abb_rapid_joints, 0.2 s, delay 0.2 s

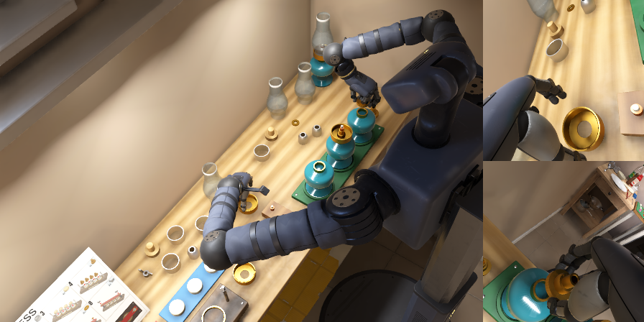R joints 85 46 -104 92 100 -107 -157, 439 -305 201, 0 0 -100, -92 -40 0, 37, tips 15 20 124, 24 71 125, 6 72 125, -10 43 56, -22 42 51. L joints 62 49 -97 90 76 -27 -8, 527 187 67, 0 0 -100, -63 78 0, 83, tips 15 3 124, 24 -96 125, 7 -96 125, -10 -40 66, -21 -39 60. Torso joints 857. Base. Camera -246 708 1479, 50 -34 -79, -68 -73 -11
T_ROB_R: MoveAbsJ [84.6,46.3,-103.7,91.6,99.5,-107.0,-157.3], vmax, fine, tool0;
T_ROB_R: g_MoveTo 36.8;
T_ROB_R: Set_thumb [15.2,20.0,124.2];
T_ROB_R: Set_index [24.3,71.4,125.4];
T_ROB_R: Set_middle [6.5,72.1,125.2];
T_ROB_R: Set_ring [-10.1,42.7,55.9];
T_ROB_R: Set_little [-21.8,41.9,50.6];
T_ROB_L: MoveAbsJ [62.5,49.4,-96.9,90.4,75.6,-26.6,-8.5], vmax, fine, tool0;
T_ROB_L: g_MoveTo 83.2;
T_ROB_L: Set_thumb [14.9,2.5,124.5];
T_ROB_L: Set_index [23.9,-95.8,125.2];
T_ROB_L: Set_middle [6.5,-95.5,125.0];
T_ROB_L: Set_ring [-9.9,-40.3,65.8];
T_ROB_L: Set_little [-21.0,-39.3,59.6];
Set_torso [857.1];
Set_base [0.0,0.0,0.0];

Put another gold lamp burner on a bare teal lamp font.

T_ROB_R: MoveAbsJ [82.4,45.7,-103.8,89.6,98.2,-105.4,-158.9], vmax, fine, tool0;
T_ROB_R: g_MoveTo 22.3;
T_ROB_R: Set_thumb [16.4,37.9,120.3];
T_ROB_R: Set_index [22.9,62.3,123.7];
T_ROB_R: Set_middle [6.3,64.0,123.0];
T_ROB_R: Set_ring [-10.5,42.2,55.7];
T_ROB_R: Set_little [-21.4,41.9,50.5];
T_ROB_L: Set_thumb [15.0,2.2,124.4];
T_ROB_L: Set_index [23.9,-96.0,125.1];
T_ROB_L: Set_middle [6.5,-95.7,125.0];
T_ROB_L: Set_ring [-10.2,-40.4,65.4];
T_ROB_L: Set_little [-20.7,-39.3,59.8];
